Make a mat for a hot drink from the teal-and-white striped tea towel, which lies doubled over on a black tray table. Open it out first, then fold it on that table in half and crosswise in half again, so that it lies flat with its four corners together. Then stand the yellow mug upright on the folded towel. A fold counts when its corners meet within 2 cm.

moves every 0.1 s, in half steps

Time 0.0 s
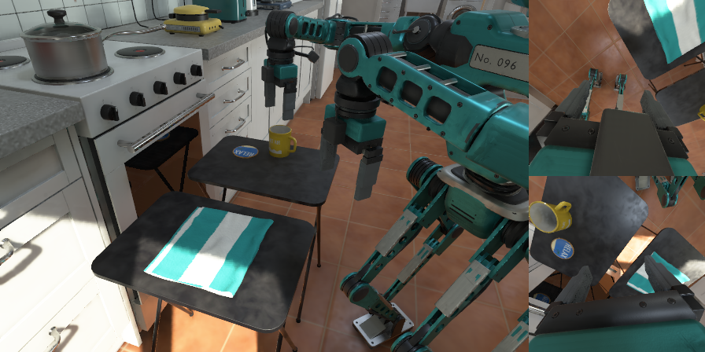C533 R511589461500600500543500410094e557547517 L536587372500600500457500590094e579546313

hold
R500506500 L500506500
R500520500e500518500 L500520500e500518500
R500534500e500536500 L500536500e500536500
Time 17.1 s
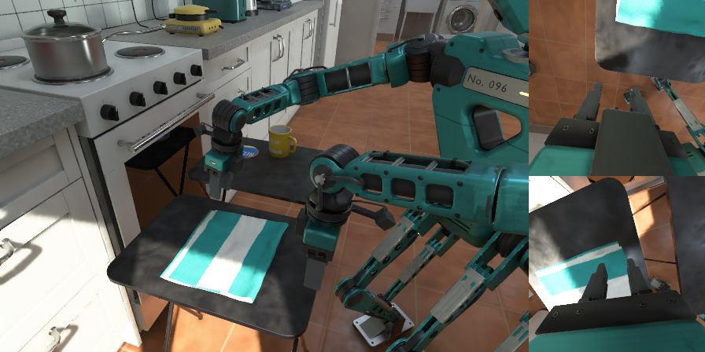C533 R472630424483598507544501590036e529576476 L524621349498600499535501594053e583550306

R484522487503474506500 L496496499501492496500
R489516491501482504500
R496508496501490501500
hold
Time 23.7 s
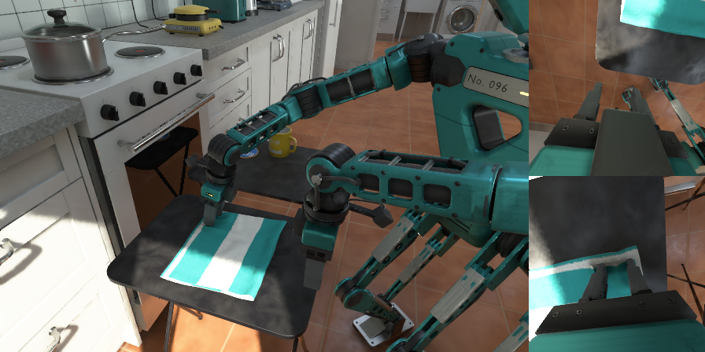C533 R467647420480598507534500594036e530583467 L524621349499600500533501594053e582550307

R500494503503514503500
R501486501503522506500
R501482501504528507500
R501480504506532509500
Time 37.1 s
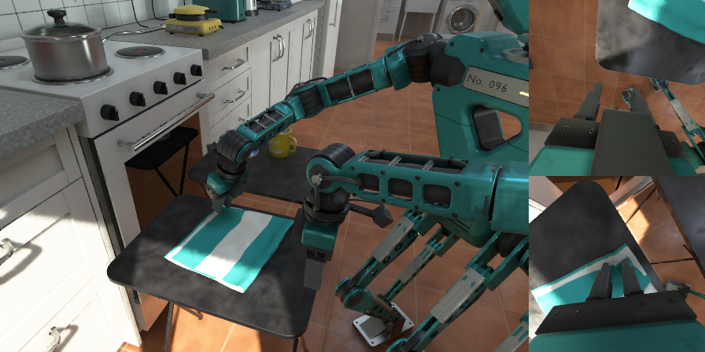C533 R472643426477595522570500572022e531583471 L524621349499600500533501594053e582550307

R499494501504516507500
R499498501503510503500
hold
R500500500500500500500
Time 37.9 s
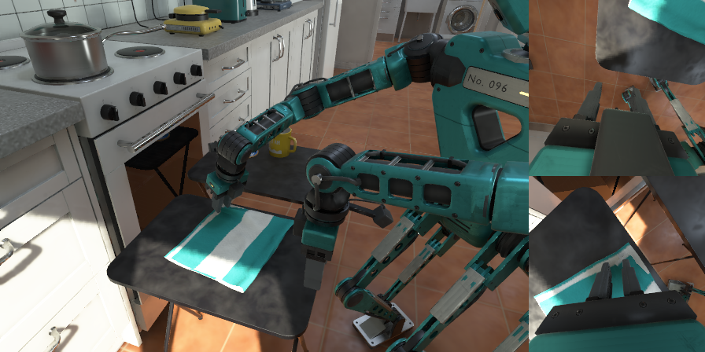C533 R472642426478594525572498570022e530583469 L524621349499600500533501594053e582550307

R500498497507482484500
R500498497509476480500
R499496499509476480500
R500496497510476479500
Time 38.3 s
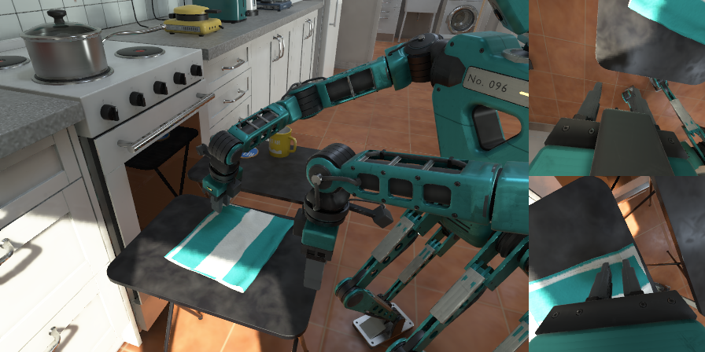C533 R472642426487595529557483580022e529582465 L524621349499600500533501594053e582550307

R501496499511474480500
R501496499510474479500
R499496499509476480500
R499500499509480483500
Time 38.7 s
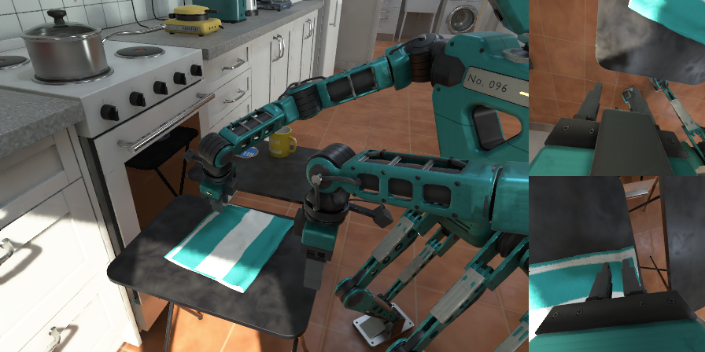C533 R472641425496594534537470588022e527579458 L524621349499600500533501594053e582550307

R500506503506486489500
R500512506503492494500
R500516506
R500516506
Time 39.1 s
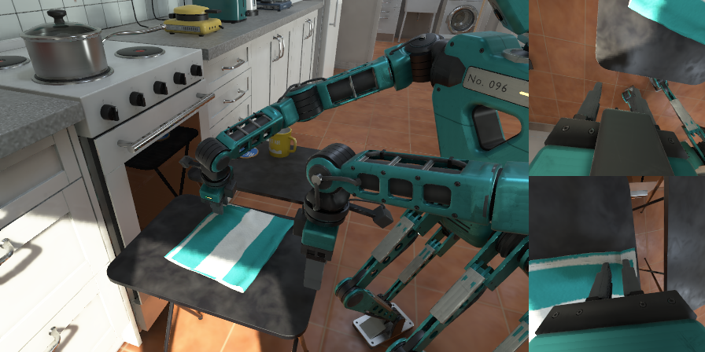C533 R472643426498593536531466589022e527579455 L524621349499600500533501594053e582550307

R500512506
R499508504
hold
R500502500
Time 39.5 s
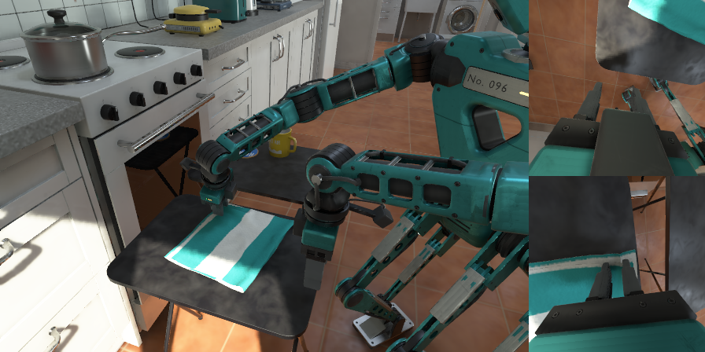C533 R472645427498593536532466589022e527580455 L524621349499600500533501594053e582550307

hold
hold
R500500500500500500478
hold
hold
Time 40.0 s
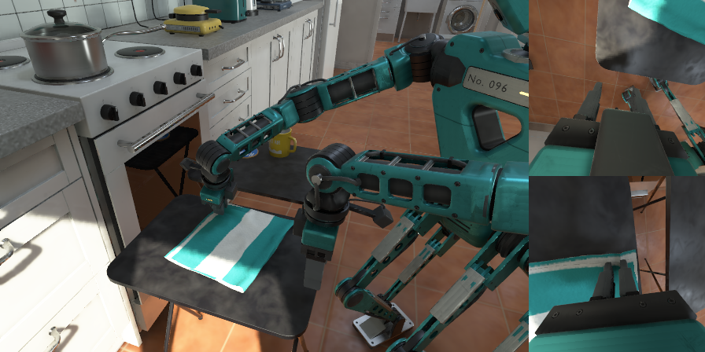C533 R472645427498593536531466589014e527580455 L524621349499600500533501594053e582550307

hold
hold
hold
hold
hold
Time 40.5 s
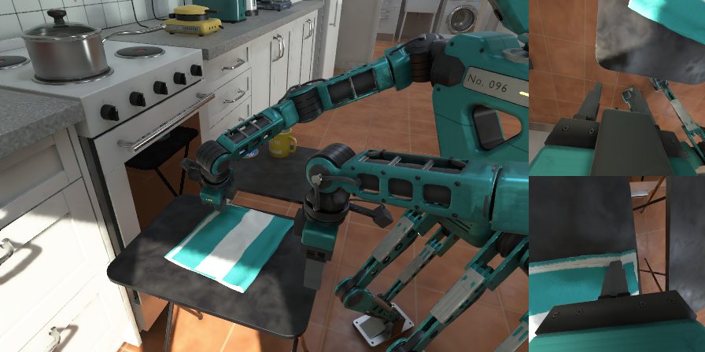C533 R472645427498593536531466589000e527580455 L524621349499600500533501594053e582550307

R500490497500500500534
R501482493499500501500
R503486497487500504500
R506494503477500508500
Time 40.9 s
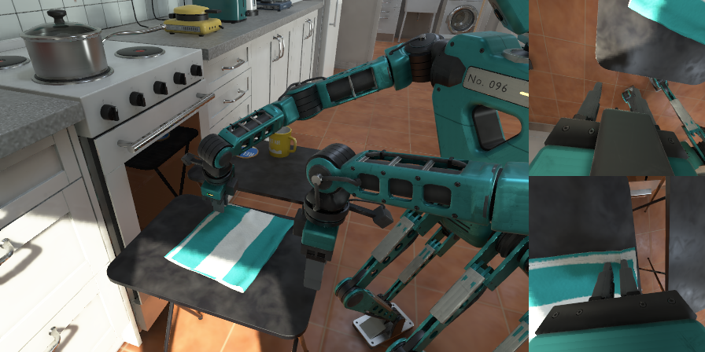C533 R472642427496595530532473591020e527580459 L524621349499600500533501594053e582550307

R507494504473500510500
R507494501472500508500e513498567
R506494503472500508500
R506492503473500510500
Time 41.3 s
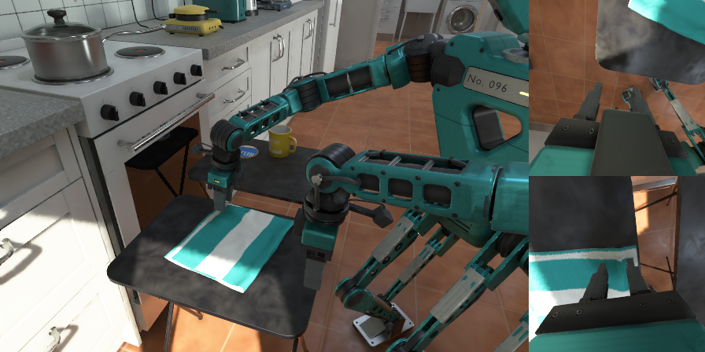C533 R474641427488599509533495594034e530580474 L524621349499600500533501594053e582550307

R504494501483500506500
R501498501
hold
hold
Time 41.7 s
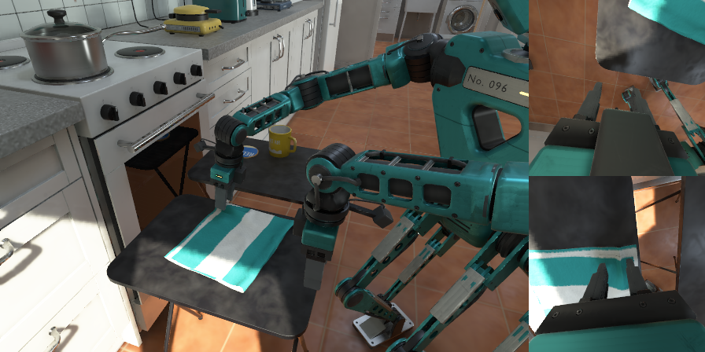C533 R474640427487599504533500594034e532580478 L524621349499600500533501594053e582550307

R497502503501506501496
R496504504504514504500
R493506507507522507500
R490508510508528509500
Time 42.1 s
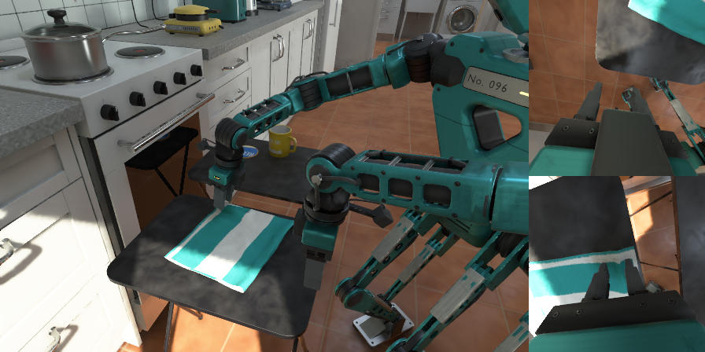C533 R473641429484598510545498589030e532581477 L524621349499600500533501594053e582550307

R489508511510530510500
R489508511510530510500
R489506511510532510500
R490508513510530510500
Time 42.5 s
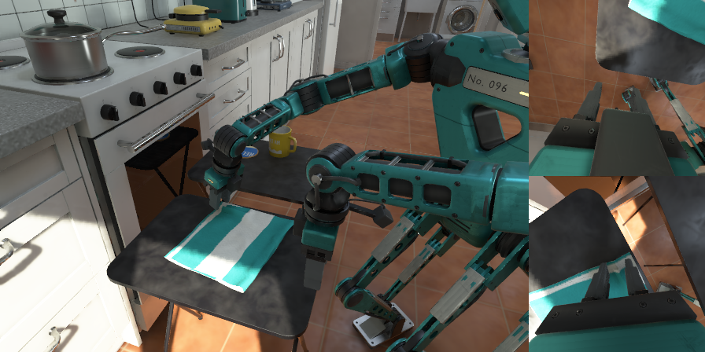C533 R470643431480596522565496575030e531582474 L524621349499600500533501594053e582550307

R493510507508524509500
R496512507506518506500
R497514503503508503500
R499516501503502500500
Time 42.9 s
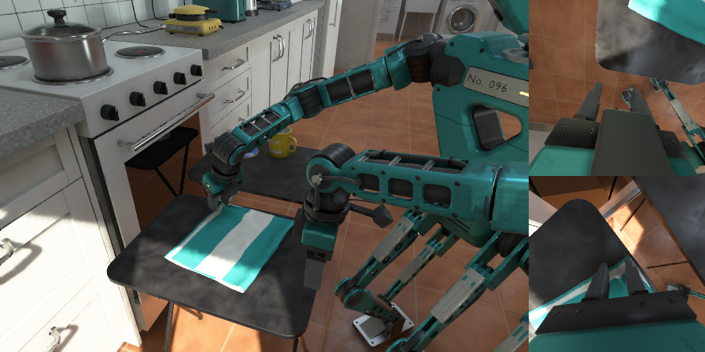C533 R469646432480594527573496568030e531583470 L524621349499600500533501594053e582550307

R500514500
R500510500
hold
R500506500500500500500
hold
R501506501
R500506500500500500528
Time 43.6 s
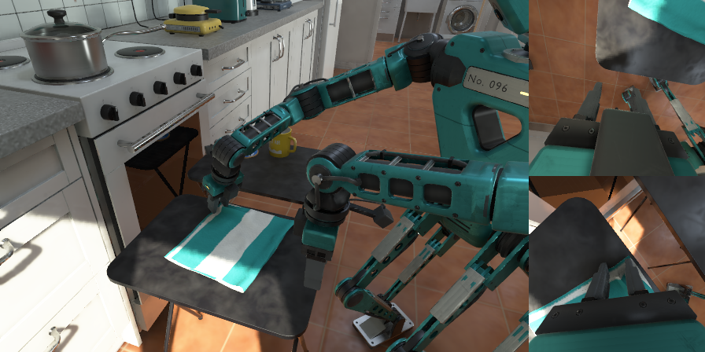C533 R469647432479594528574496568030e531584470 L524621349499600500533501594053e582550307

R496506496
R492506491499500501500
R490506490
R492506491499500501500
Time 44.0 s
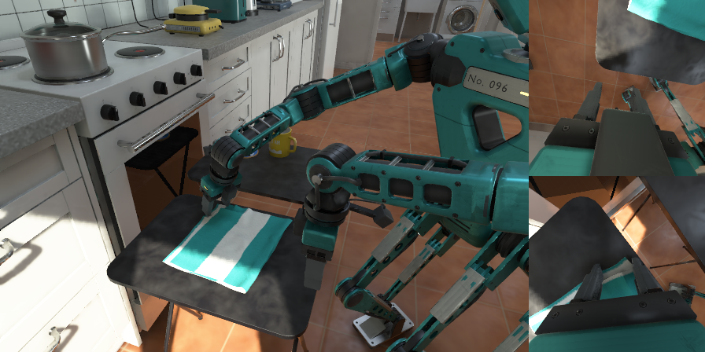C533 R468647431478594527574498567053e530584468 L524621349499600500533501594053e582550307

R494506494
hold
hold
R500506500
R499506499499500499532
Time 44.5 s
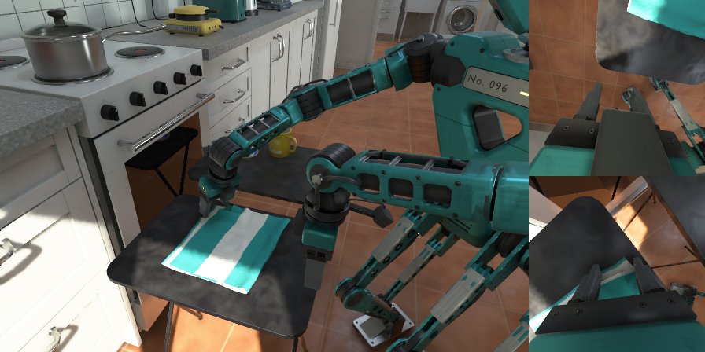C533 R467647430478594526574499567057e530584467 L524621349499600500533501594053e582550307

R494506494
R490506490499498501500
R489506489
R489506491
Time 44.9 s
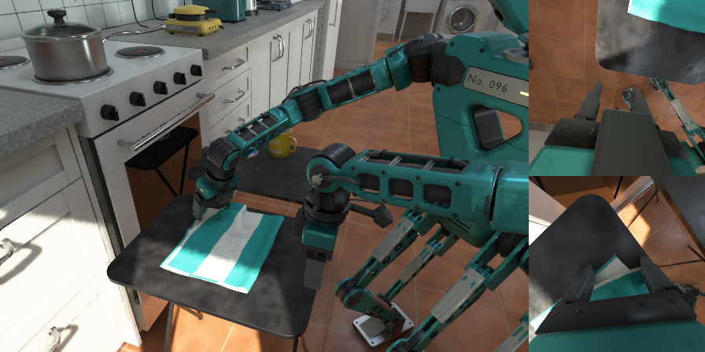C533 R465647428477594525574500568085e530584465 L524621349499600500533501594053e582550307

R493506493500500500500
hold
hold
hold
R500492500
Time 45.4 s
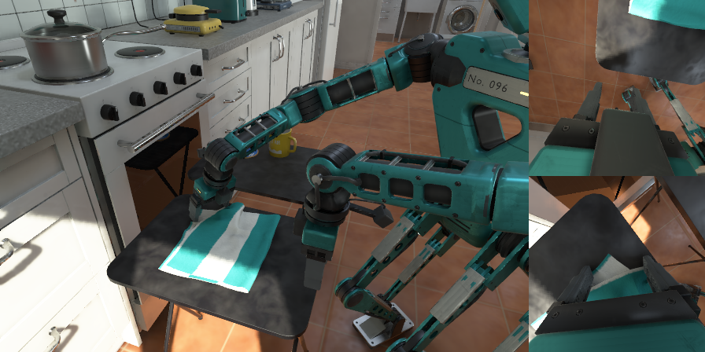C533 R464647427477594525574500568089e529584463 L524621349499600500533501594053e582550307

R501480501499502499500
R504480504494516500500
R508492506493526499500
R506498503496518499500
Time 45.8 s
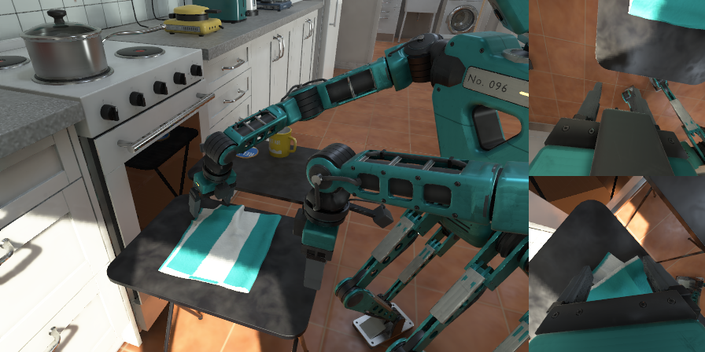C533 R465644428480595524581502559089e529583465 L524621349499600500533501594053e582550307

R503500500
hold
hold
R504498501494514500460
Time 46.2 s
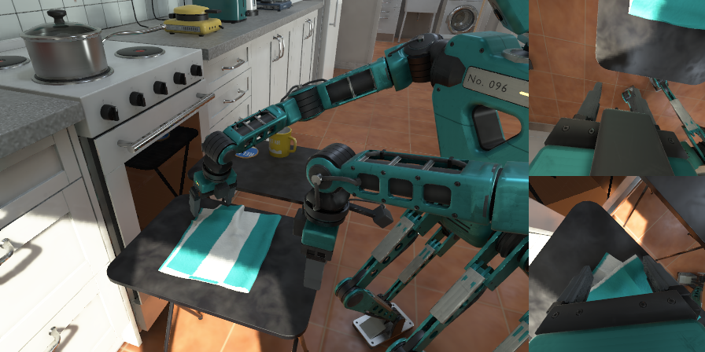C533 R465644428481595524583502556089e529583464 L524621349499600500533501594053e582550307

R508496506490530499460
R510496507490536499460
R511496506490536499500
R511496506490534499460
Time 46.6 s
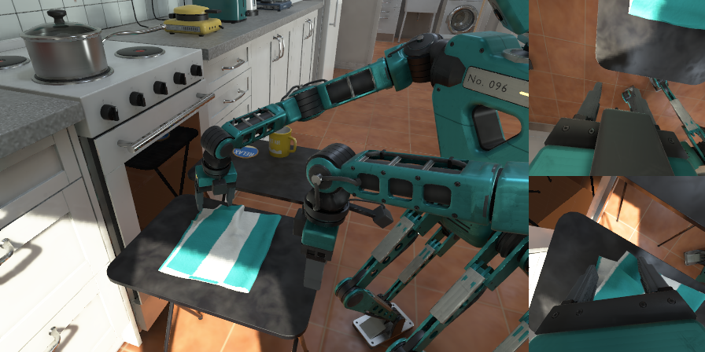C533 R468643429488597521595505531066e530584466 L524621349499600500533501594053e582550307

R510496507489534500460
R510496507489534500468
R510494507489534497500
R510496504489534497500
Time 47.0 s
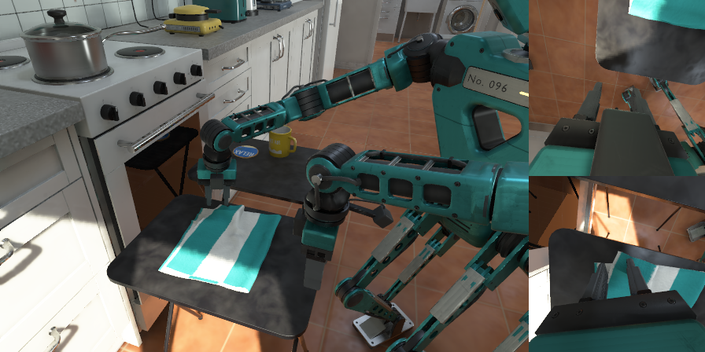C533 R470642431494599514600505505030e531585468 L524621349499600500533501594053e582550307

R511496506490534499500
R511496506490534499500
R508496506490534499500
R508496506490534499500
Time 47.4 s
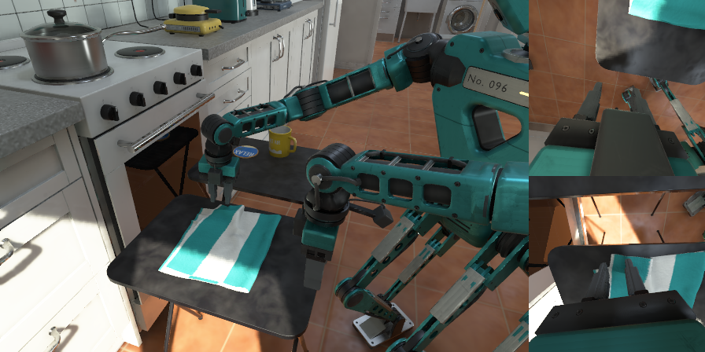C533 R472641432497600508598504481030e532586471 L524621349499600500533501594053e582550307

R510494504490534499500e506500520
R510496504489534497500
R507496504490532499500
R506498503494520500500
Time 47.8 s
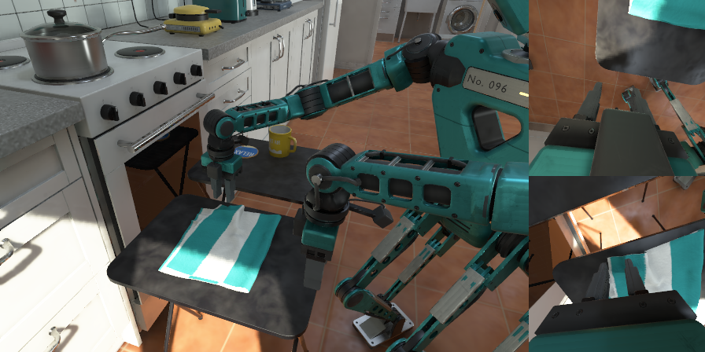C533 R474640433500600500589500455030e534586475 L524621349499600500533501594053e582550307

R501500501
hold
hold
R497508503500496500500
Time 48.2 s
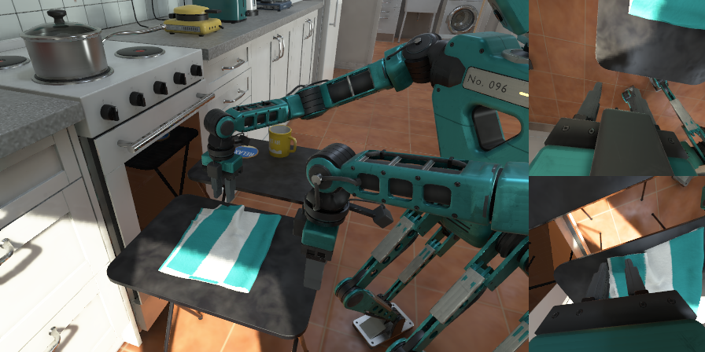C533 R474640433500600500589500454030e534587476 L524621349499600500533501594053e582550307

R494518506500490500500
R494526508500488500500
R493530510500488500500
R494526508500490500500
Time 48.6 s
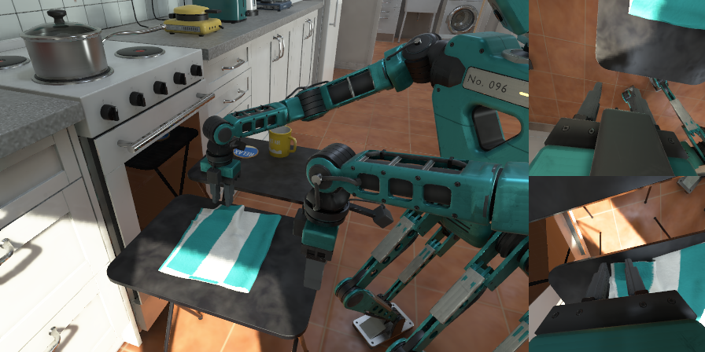C533 R472646435500600500592500462030e534588475 L524621349499600500533501594053e582550307

R497520503
R500514500500498500500
R499510499
hold
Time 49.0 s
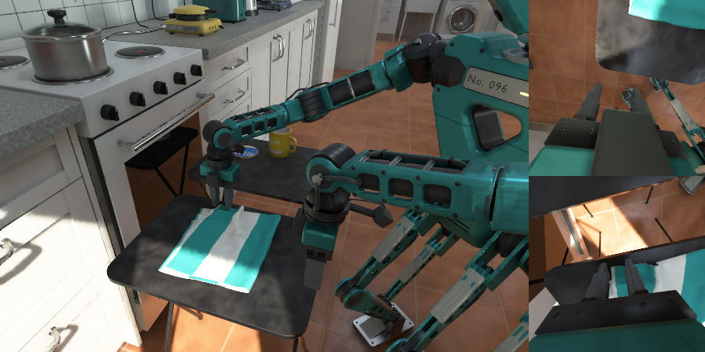C533 R472648435500600500593500464030e534588474 L524621349499600500533501594053e582550307

hold
R500506500500500500470
hold
hold
hold
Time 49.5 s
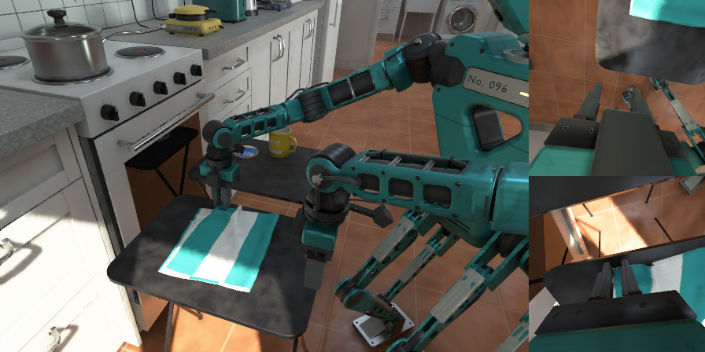C533 R472648435500600499593500464014e534588474 L524621349499600500533501594053e582550307

hold
hold
hold
hold
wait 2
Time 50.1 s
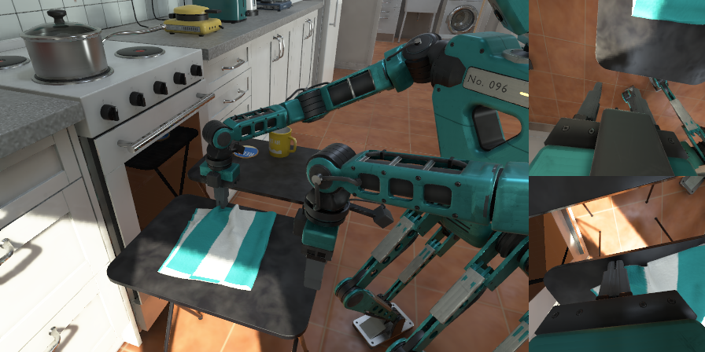C533 R472648435500600499593500464002e534588474 L524621349499600500533501594053e582550307

R503498500501500501500
R506490500503500503500
R508476497503500506500
R509468494503500508500
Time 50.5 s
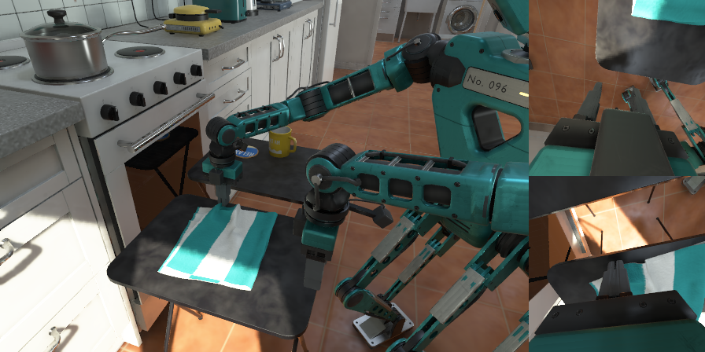C533 R473645434496600501593504464002e535588476 L524621349499600500533501594053e582550307

R509466494503500508500
R509468494503500508500
R507472496503500506500
R506480497501500504500
